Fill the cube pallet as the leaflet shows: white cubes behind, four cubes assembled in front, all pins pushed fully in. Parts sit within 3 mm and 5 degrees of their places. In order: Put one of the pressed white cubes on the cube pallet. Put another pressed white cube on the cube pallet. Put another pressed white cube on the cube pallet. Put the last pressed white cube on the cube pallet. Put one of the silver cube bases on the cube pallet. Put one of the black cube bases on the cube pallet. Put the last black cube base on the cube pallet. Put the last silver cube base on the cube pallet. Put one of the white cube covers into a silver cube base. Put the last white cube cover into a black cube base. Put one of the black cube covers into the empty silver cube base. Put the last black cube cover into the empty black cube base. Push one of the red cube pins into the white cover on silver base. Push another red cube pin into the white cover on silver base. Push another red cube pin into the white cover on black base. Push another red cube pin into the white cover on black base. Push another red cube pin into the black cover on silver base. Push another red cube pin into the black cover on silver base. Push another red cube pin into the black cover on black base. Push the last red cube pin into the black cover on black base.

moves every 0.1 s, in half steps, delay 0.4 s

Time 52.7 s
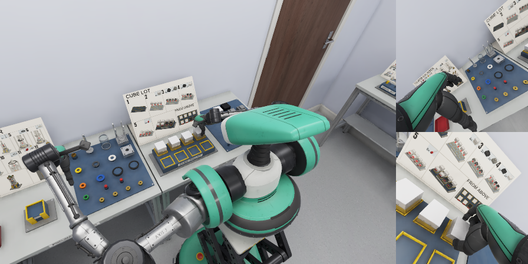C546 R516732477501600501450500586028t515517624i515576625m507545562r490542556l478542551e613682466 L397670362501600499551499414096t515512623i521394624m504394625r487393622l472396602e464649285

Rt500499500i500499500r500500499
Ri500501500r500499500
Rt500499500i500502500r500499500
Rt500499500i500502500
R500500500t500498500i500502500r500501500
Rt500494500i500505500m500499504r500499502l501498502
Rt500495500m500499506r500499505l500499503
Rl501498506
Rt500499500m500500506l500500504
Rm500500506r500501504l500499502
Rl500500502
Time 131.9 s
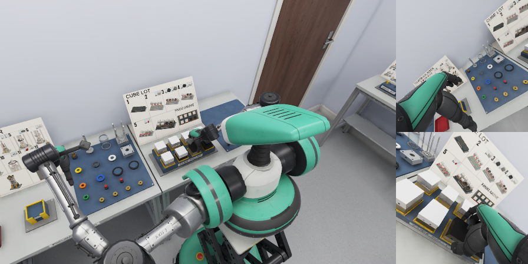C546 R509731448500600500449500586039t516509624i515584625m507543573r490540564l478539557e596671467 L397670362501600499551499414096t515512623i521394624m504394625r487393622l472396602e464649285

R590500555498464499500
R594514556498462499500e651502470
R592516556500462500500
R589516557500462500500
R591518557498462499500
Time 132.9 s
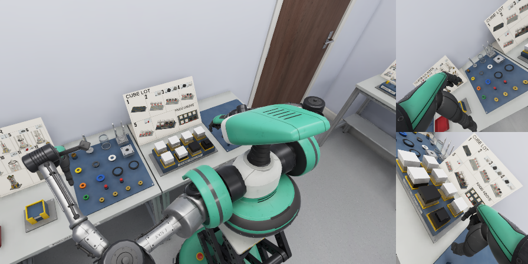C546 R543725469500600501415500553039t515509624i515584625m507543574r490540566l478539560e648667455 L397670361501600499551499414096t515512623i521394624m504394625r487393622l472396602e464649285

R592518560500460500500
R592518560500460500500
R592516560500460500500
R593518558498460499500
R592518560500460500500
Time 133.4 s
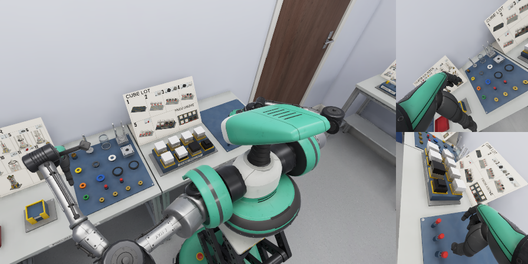C546 R565729483500600501403499525039t515509624i515584625m507543574r490540566l478539560e663669441 L397670362501600499551499414096t515512623i521394624m504394625r487393622l472396602e464649285

R592518560501460498500
R592516560501462498500e470498535
R582516554501466498500
R564510544501472498500
R541510526499482497500
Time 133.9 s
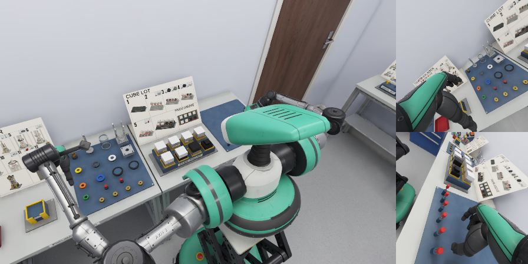C546 R593735500499600500401499486039t515509624i515584625m507543574r490540566l478539560e663669441 L397670362501600499551499414096t515512623i521394624m504394625r487393622l472396602e464649285

R519504512501492498500
hold
hold
hold
R500500500
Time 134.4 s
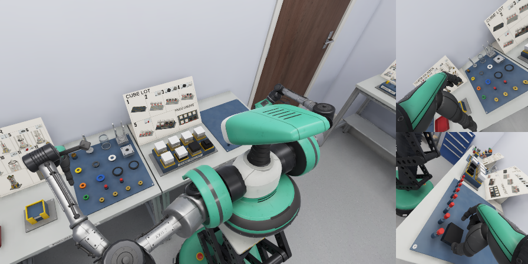C546 R611738512499600500408499460039t515509624i515584625m507543574r490540566l478539560e655670449 L397670362501600499551499414096t515512623i521394624m504394625r487393622l472396602e464649285

hold
hold
R498518499
R498536499501502498500
R498542499
R500536500
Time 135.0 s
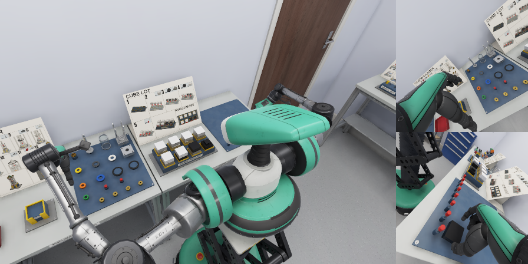C546 R612738512499600500409500459039t515509624i515584625m507543574r490540566l478539560e655670450 L397670362501600499551499414096t515512623i521394624m504394625r487393622l472396602e464649285

R500522500
hold
hold
hold
Rt500506500i499494500
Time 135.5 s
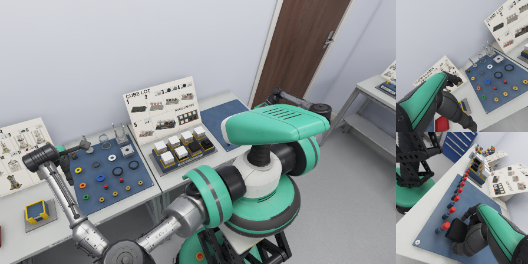C546 R612746512500600501408501460039t515509624i515584625m507543574r490540566l478539560e654672451 L397670362501600499551499414096t515512623i521394624m504394625r487393622l472396602e464649285

Rt500511500i499489500
Rt500503500i500497500
Rt501509499i501491499m500500499r500500498l501501498
Rt501516497i502484497m500500497r500500497
Rt501521496i502480496l501500497
Rm500500497r500500497l500500497
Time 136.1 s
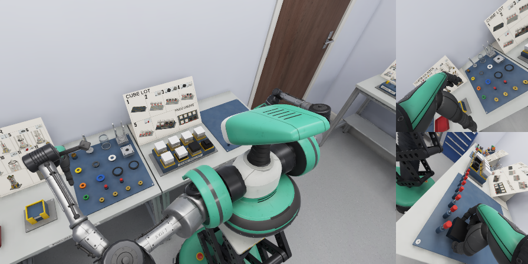C546 R612747512500600501408501460035t515512624i515581625m507543574r490540566l478539560e653672451 L397670362501600499551499414096t515512623i521394624m504394625r487393622l472396602e464649285

Rt502521496i503478495m500500497r500500497
R500484500m500500497l501500498
R500456500m500500497r500500497l501501498
R493430495500504500500m500500497l500501498
R478414484500512500500
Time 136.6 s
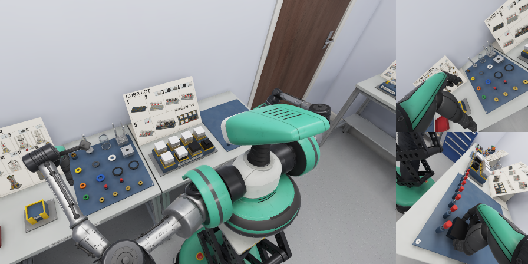C546 R612747512500600501408501460028t515517624i515577625m507543570r490540563l479539556e653672451 L397670362501600499551499414096t515512623i521394624m504394625r487393622l472396602e464649285

R460426472500520500500t502522496m500500497r500501497l500500498
R441456460500530500500
R427482452500536500500
R424490449499538502500m500501499r500501499l500501499
R424492449499538502500
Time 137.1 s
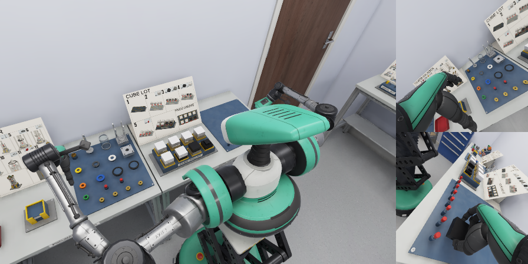C546 R610734511500600501407500464028t515517624i516576625m507543566r490540559l479540553e657669448 L397670362501600499551499414096t515512623i521394624m504394625r487393622l472396602e464649285

R424492449499538502500
R424492449499536502500m500501499r500501499
R426492449501538503500
R425492451502538501500
R425492451500538500500
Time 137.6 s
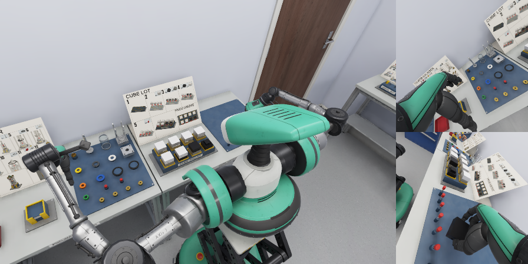C546 R590728498501600501400501497028t515517624i516576625m507544563r490541557l478541551e665668439 L397670362501600499551499414096t515512623i521394624m504394625r487393622l472396602e464649285

R423492451499538502500
R426492449499538502500
R426494449500538500500e469496539
R427494452500538500500e456488549
R426490454502538501500e440492555
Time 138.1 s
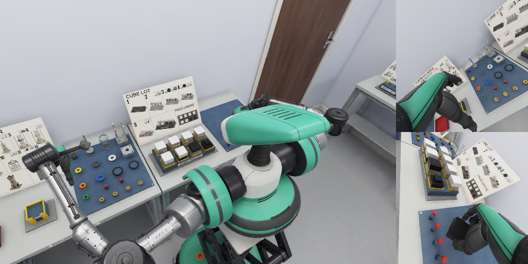C546 R572726487501600501404501527028t515517624i516576625m507545563r490542556l478541551e665668439 L397670362501600499551499414096t515512623i521394624m504394625r487393622l472396602e464649285

R427492452502538501500e425494560
R425492451499538502500t503522496i501478496r499501500
R425492451500538500500
R429492453502538501500
R432494456502536501500e382494544
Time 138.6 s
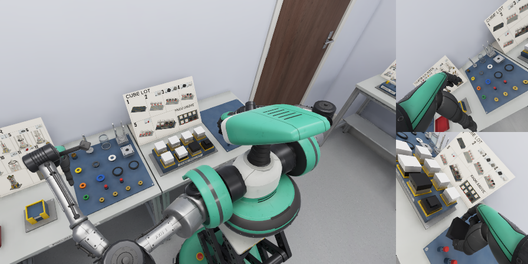C546 R549724473501600501420500560028t515517624i516576625m507545563r490542556l478541551e655667450 L397670362501600499551499414096t515512623i521394624m504394625r487393622l472396602e464649285

R445502466500528500500
R465516479500518500500
R485520489
R497512497
hold
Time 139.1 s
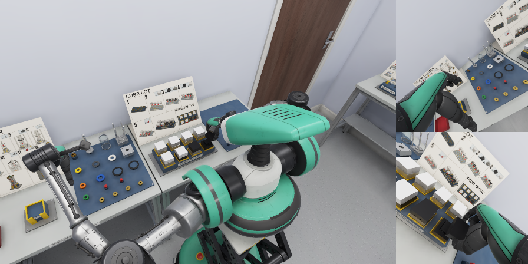C546 R530723461500600501444500583028t517517625i514576625m507545563r490543556l478541551e628666464 L397670362501600499551499414096t515512623i521394624m504394625r487393622l472396602e464649285

R500500500t500522495i503478495
hold
hold
hold
R503500499500502500500
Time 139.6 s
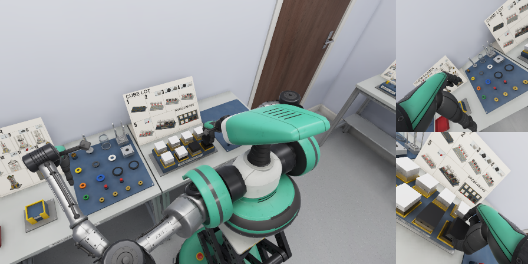C546 R527726459500600501449500586028t517517625i514576625m507545563r490543556l478541551e619667466 L397670362501600499551499414096t515512623i521394624m504394625r487393622l472396602e464649285

hold
hold
hold
R496500498500498500500
R494502498501496503500
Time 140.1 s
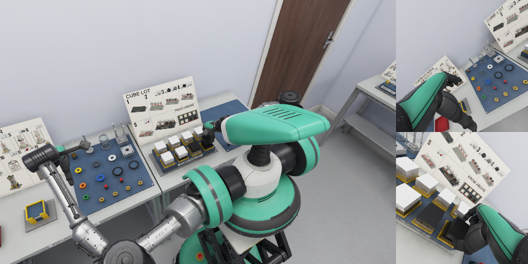C546 R527726459500600501450500586028t516517624i514576625m507545563r490543556l478541551e619668466 L397670362501600499551499414096t515512623i521394624m504394625r487393622l472396602e464649285

R497508497
R501516498500498500500
R500518500
R500518500t500521495
hold
R500504500
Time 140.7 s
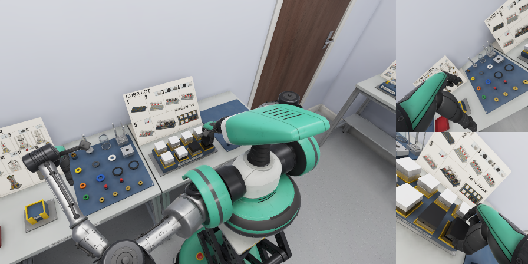C546 R526727458499600501448499585028t516517624i514576625m507545563r490543556l478541551e619668466 L397670362501600499551499414096t515512623i521394624m504394625r487393622l472396602e464649285

hold
hold
hold
Rt500511498i502489498
Rt501500500i500499500
